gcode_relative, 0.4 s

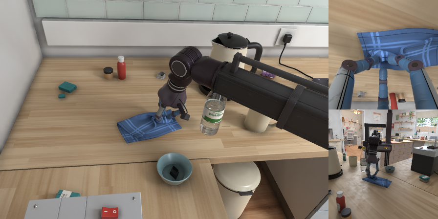R 848 2 35, 26 -7 -96, 82 54 19, 22, tips 0 -19 147, 16 9 147, -16 9 146. Camera 484 544 623, 42 -63 -66, -79 -61 7

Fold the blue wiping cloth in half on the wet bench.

G91 G1 X0.0 Y0.1 Z22.5 A0.0 B0.0 C0.0 S21.7
